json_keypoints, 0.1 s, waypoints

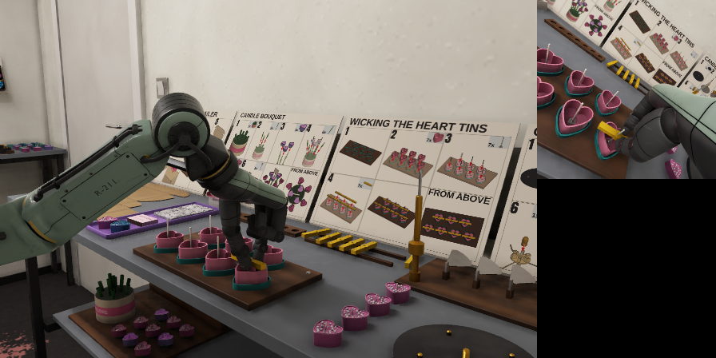R 457 -202 65, 6 0 -100, 100 -5 6, 0, tips 21 43 149, 22 69 151, 8 54 76, -14 51 67. Base. Camera -26 -736 329, 68 71 -19, 72 -70 0
{"arm": {"points": [449.3, -201.4, 184.5, 446.8, -201.0, 64.1, 466.7, -202.1, 65.4], "thumb": [20.6, 42.7, 149.0], "index": [22.0, 68.6, 151.0], "middle": [8.2, 53.9, 76.3], "ring": [-14.2, 51.4, 67.3]}, "base": [0.0, 0.0, 0.000]}

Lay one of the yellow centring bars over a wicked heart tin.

{"arm": {"points": [449.6, -201.6, 182.4, 447.5, -201.8, 62.0, 467.4, -202.9, 63.3], "thumb": [22.5, 52.9, 146.0], "index": [23.5, 58.0, 147.7], "middle": [8.2, 53.9, 76.1], "ring": [-14.3, 51.4, 67.2]}, "base": [-0.5, 0.0, 0.000]}
